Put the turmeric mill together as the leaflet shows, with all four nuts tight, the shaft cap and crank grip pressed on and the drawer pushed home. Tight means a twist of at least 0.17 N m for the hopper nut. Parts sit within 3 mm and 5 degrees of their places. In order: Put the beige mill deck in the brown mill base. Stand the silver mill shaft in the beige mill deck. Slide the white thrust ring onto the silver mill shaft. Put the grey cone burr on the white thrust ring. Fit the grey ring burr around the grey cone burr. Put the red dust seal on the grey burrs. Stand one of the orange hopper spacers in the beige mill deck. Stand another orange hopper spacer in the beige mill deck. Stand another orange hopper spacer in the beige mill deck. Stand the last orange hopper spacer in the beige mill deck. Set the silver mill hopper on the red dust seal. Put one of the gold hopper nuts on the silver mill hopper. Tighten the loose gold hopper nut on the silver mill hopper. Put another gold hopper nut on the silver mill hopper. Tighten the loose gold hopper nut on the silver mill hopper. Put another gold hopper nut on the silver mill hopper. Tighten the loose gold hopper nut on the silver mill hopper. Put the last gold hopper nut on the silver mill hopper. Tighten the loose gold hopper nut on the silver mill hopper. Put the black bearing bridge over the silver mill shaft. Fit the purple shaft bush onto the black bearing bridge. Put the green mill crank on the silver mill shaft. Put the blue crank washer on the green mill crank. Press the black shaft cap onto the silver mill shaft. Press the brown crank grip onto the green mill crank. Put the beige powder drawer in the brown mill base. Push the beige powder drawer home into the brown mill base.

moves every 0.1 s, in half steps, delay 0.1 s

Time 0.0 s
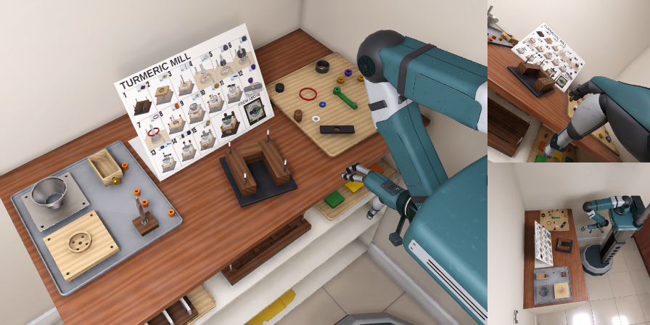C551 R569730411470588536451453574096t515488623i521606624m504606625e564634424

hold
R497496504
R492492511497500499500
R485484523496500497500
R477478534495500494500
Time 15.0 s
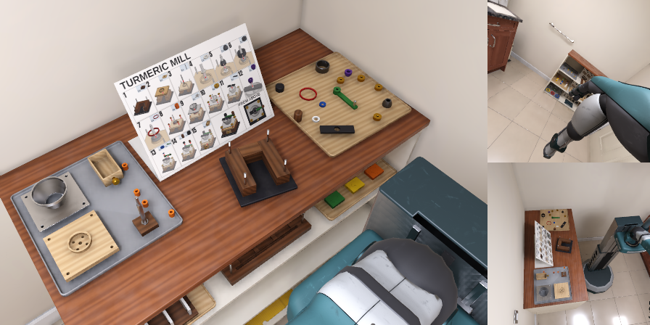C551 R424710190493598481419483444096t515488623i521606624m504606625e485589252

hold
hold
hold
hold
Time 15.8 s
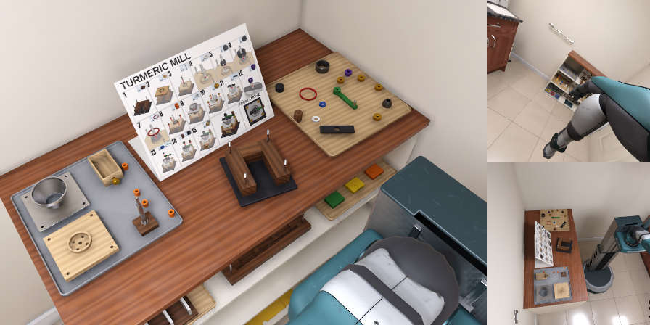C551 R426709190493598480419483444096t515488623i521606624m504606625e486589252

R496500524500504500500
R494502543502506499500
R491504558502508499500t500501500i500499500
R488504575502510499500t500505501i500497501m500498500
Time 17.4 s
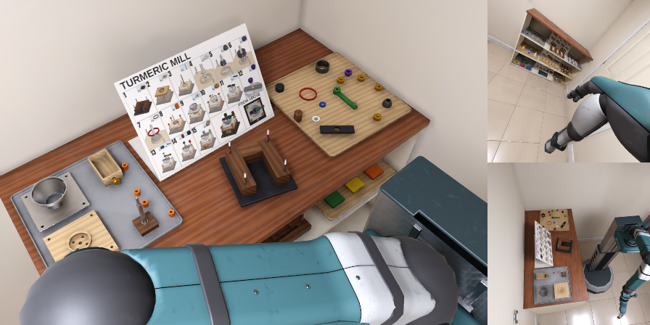C551 R416712264491599491402490481092t516494625i521600626m504601625e472579286

R483504614504522496500t500499500i500500499m500499500
R483504614504520496500t500504501i500503499m500498500
R482504616504520498500t500502500i500503499
R483504615504522498500t500504501m500498500
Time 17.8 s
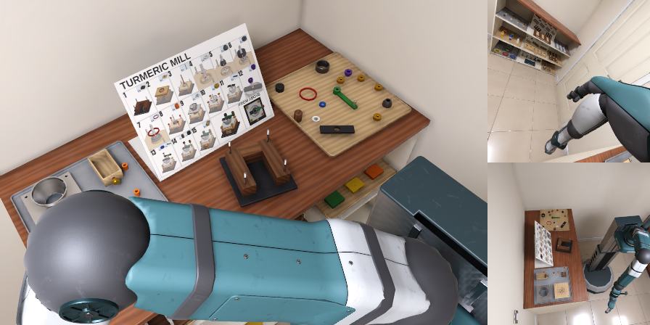C551 R412713287493600495400493496089t515494625i521597627m504600625e470579299

R485504614503522496500t500511502i500497501m500495501
R486504616503522496500t500499499i500502499m500499500
R485504614503520496500t500498499
R485506614503520496500i500503498
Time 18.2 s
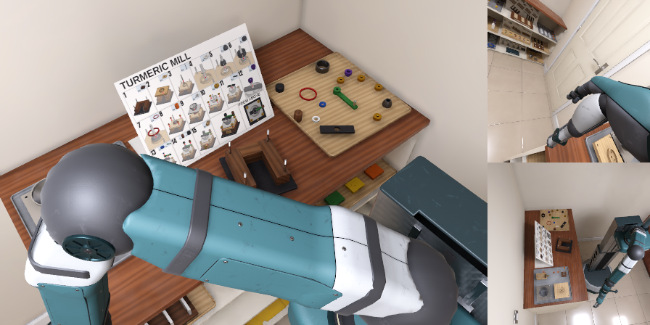C551 R409714311495600497401495512082t515500626i521596627m504597626e470580312

R483506615503520496500t500501500i500501500m500498500
R483506615503520496500t500510501i500495501m500495500
R483506615503518496500t500501500i500499500m500499500
R484506617503518496500t500506501i500495500m500498500
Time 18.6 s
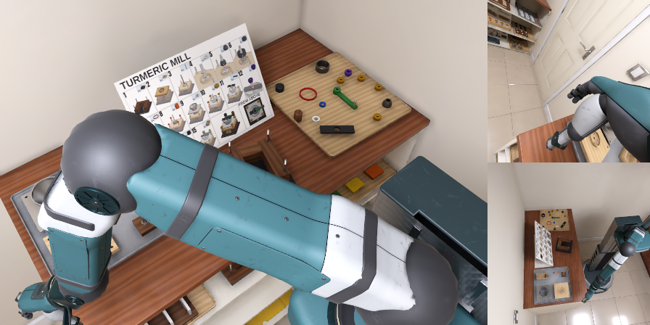C551 R405716334497600498404498526079t515501626i521596627m504595625e470584324

R485508614501518497500t500496499i500504499m500501500
R486514612502516499500t500503500i500501500m500498500
R485522610502516499500t500496499i500501499m500501500
R485530605502514499500t500501500i500498500m500499500
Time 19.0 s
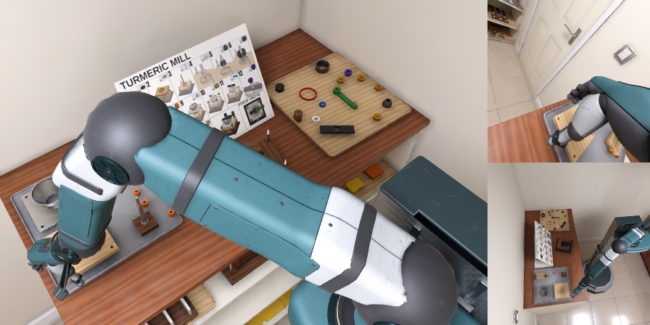C551 R402718358499600499408500538080t515502625i521597626m504595625e471591336

R487536596502512499500t500496499i500499499m500501500
R489540581500512500500m500501500
R491538567500510500500
R494532555501506502500
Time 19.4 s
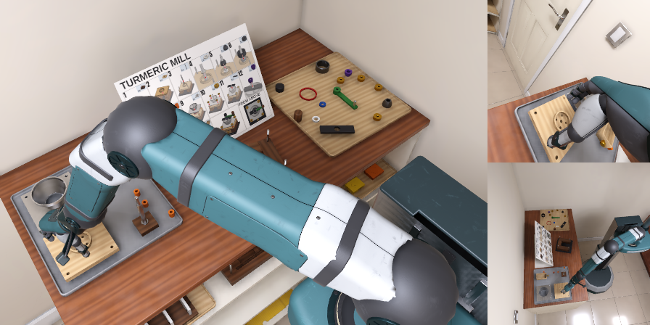C551 R399726377500600499412501547082t515498624i521595625m504596625e471603344

R496526542501504502500
R498518528501504502500
R497512517
R500506509
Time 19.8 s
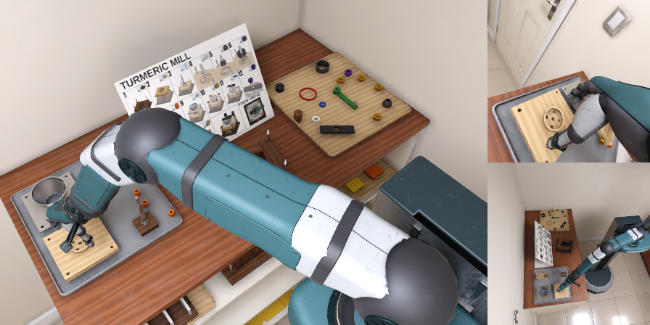C551 R398731384500600500413500550083t515498624i521596625m504596625e471609347

hold
R501500502500500500500
hold
hold
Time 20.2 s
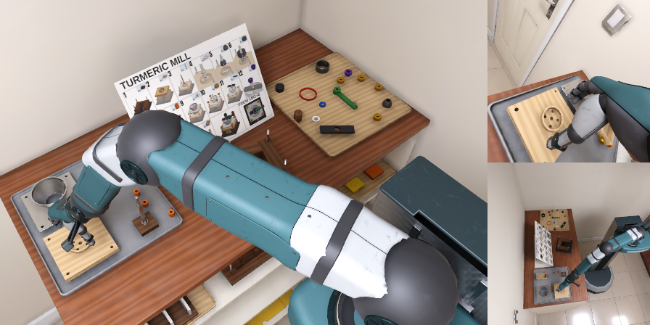C551 R397732385500600500413500550083t515498624i521596625m504596625e471610347

R498508501
R496518502
R492530502
R488536504
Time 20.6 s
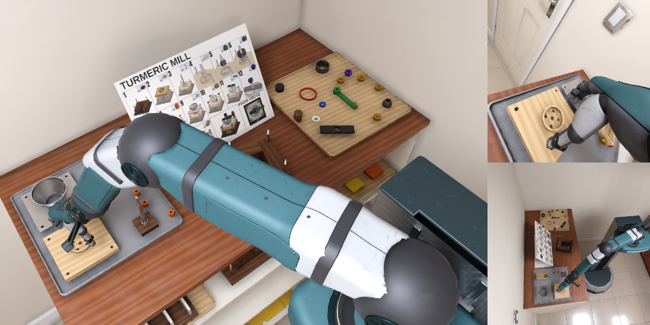C551 R397734386500600500413500550083t515498624i521596625m504596625e471614347

R492540502
R496536502
R498526501
R500516500
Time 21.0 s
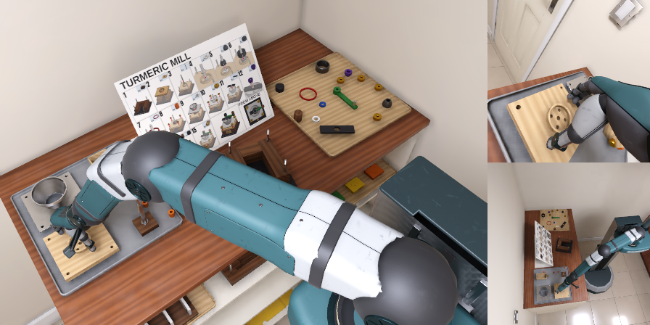C551 R395742386500600500413500550083t515498624i521596625m504596625e470622347

R500508500
hold
hold
hold
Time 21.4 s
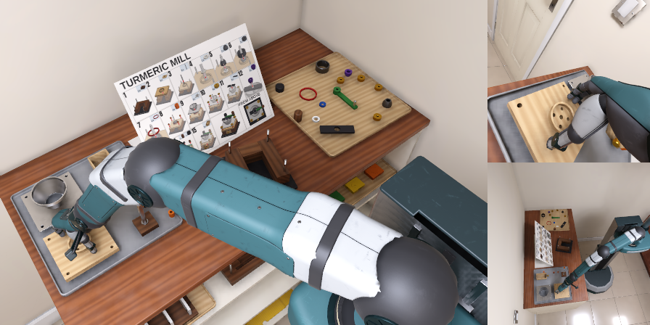C551 R395744386500600500413500550083t515498624i521596625m504596625e470623347

hold
R500502500
hold
R500504500
hold
R502504499
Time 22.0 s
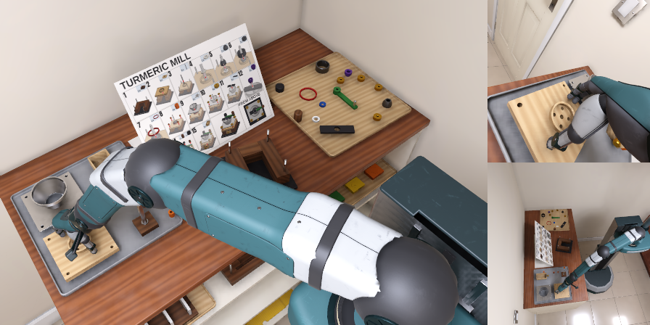C551 R395745386500600500413500550083t515498624i521596625m504596625e470624347

R500502500
R500504500
hold
R500504500
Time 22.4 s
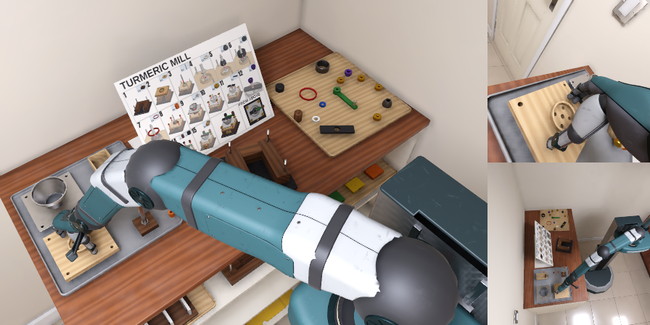C551 R395745386500600500413500550083t515498624i521596625m504596625e471624347

hold
R500500500
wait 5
Rt500505500i500494500m500495500
Rt500506500
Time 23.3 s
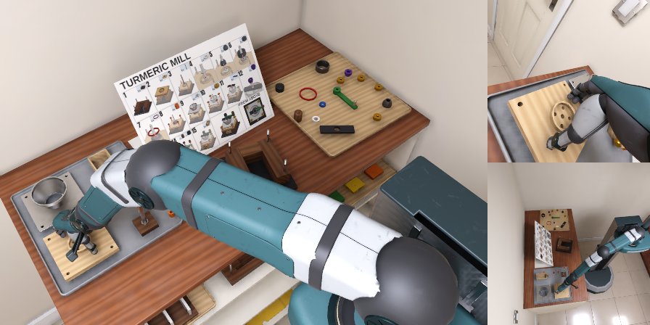C551 R395745386500600500413500550083t515498624i521596625m504596625e471624347

Rm500495500
Rt500503500i500497500m500499500
Rt500509500i500493500m500496500
Rt501517500i500488500m500493500
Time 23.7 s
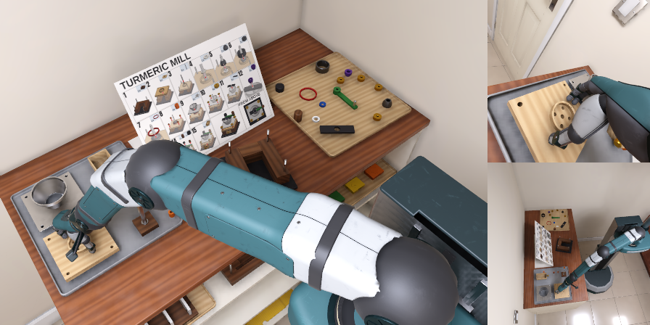C551 R395745386500600500413500550070t515505624i521588625m504592625e471624347

Rt501527497i500482499m500489499
Rt502527496i500481498m500487499
Rt502526494i500481497m500488498
Rt502525495i499479497m500490499
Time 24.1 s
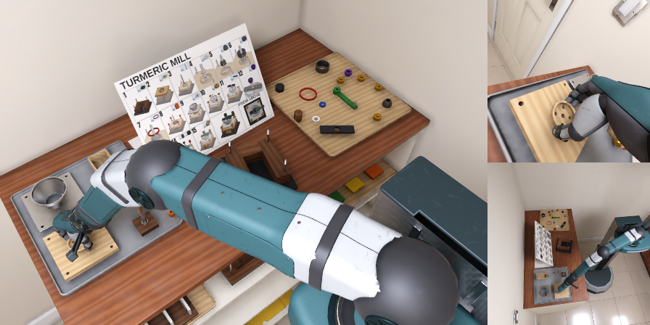C551 R395745386500600500413500550049t515516624i521580625m504580625e471624347

Rt502526494i499478496
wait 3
R500496500
R502490499
R500482500
R500474500
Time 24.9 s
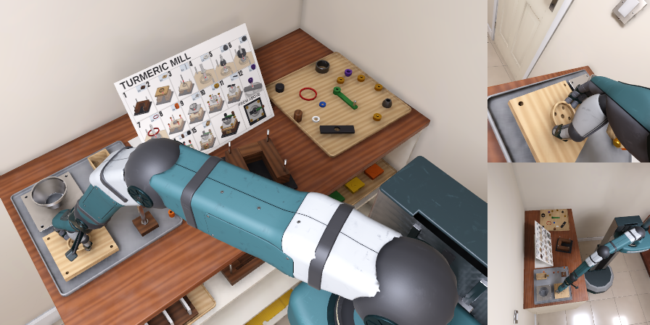C551 R395743386500600500413500550049t516516624i521580625m504580625e470622347

R500464500
R503456501
R508450498
R513446496
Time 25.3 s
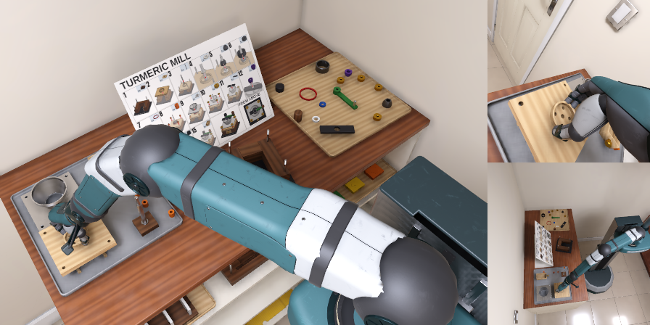C551 R396735386500600500413500550049t516516624i521580625m504580625e471614347

R517444494
R520444495
R523448493
R525452492499502498500
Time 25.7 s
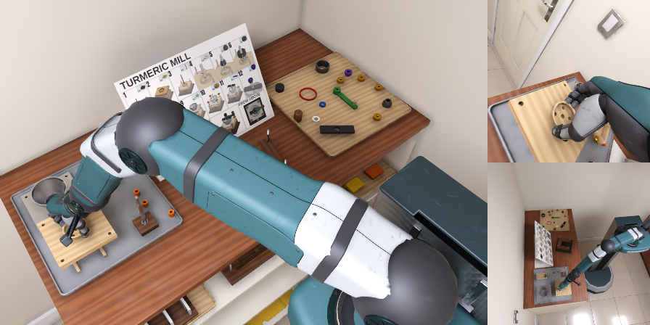C551 R400723385500600500413500550049t516516624i521580625m504580625e473600347

R521456494
R521460497
R518468496
R515472495
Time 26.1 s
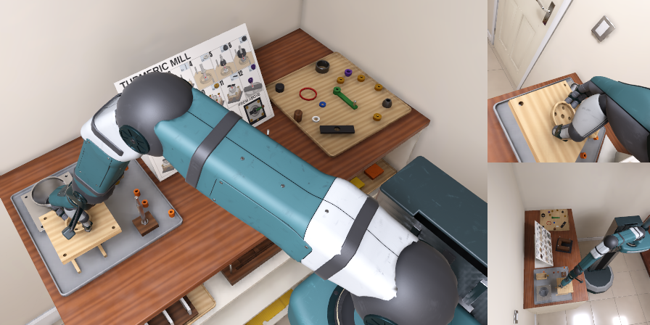C551 R404715384500600500414500551049t516516624i521580625m504580625e476591346

R512478496
R508480498
R508488498500502500500
R504490498
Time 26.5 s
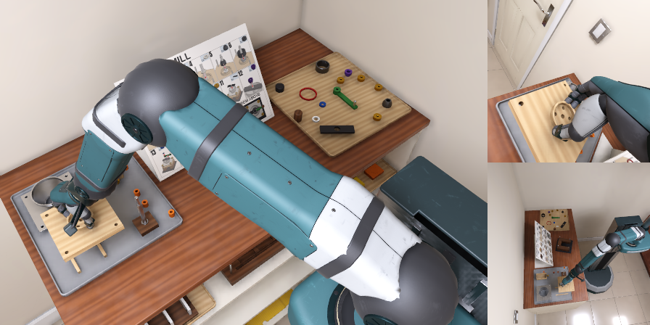C551 R406711383500600500414500551049t516516624i521580625m504580625e477587345

R502496499500500500500
hold
hold
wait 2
B497500500
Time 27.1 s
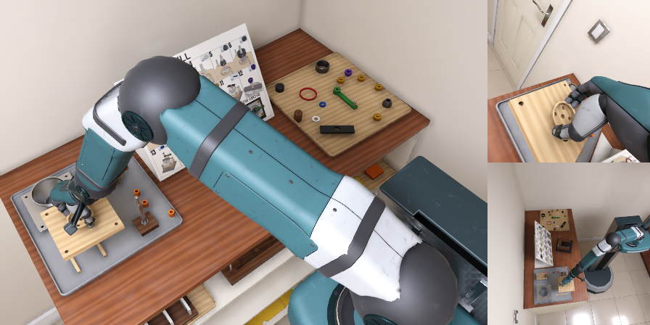C551 R407711383500600500414500551049t516516624i521580625m504580625e477587345

B489500500
B478500500
B466500500
B455500500
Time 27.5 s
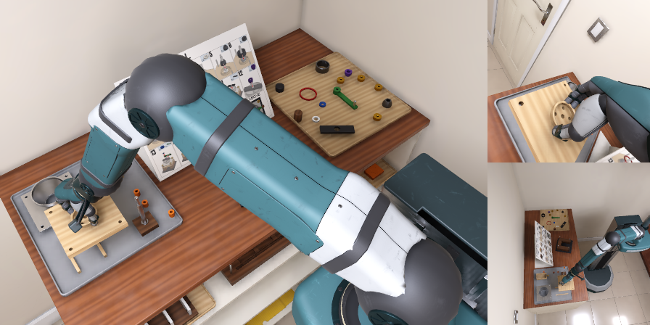C551 R411711387500600500414500551049t516516624i521580625m504580625e484587351

B447500500
B440500500
B436500500
B433500500
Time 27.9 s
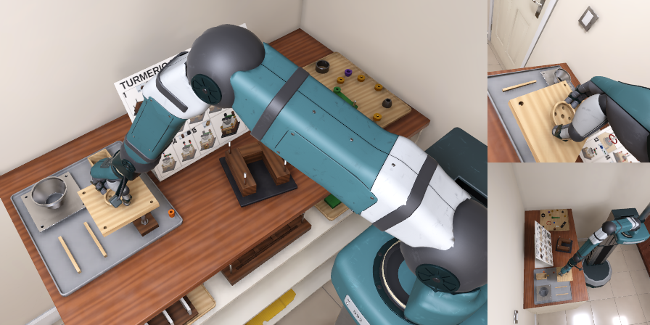C551 R430711402500600500414500551049t516516624i521580625m504580625e503587366

B434500500
B436500500
B441500500
B448500500
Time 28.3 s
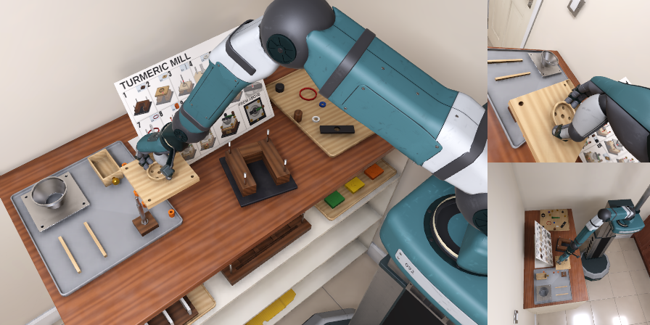C551 R451711420500600500414500551049t516516624i521580625m504580625e524587384

B457500500
B467500500
B478500500
hold
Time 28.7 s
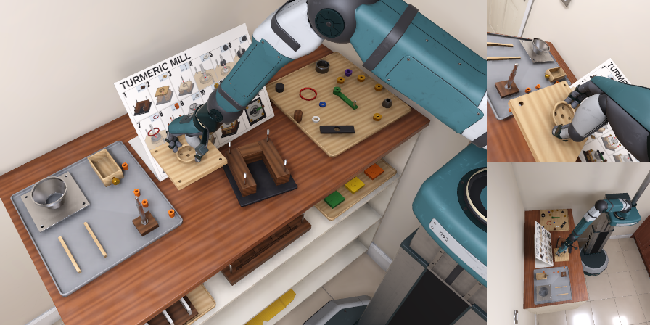C551 R465711431500600500414500551049t516516624i521580625m504580625e536587393

hold
hold
hold
hold
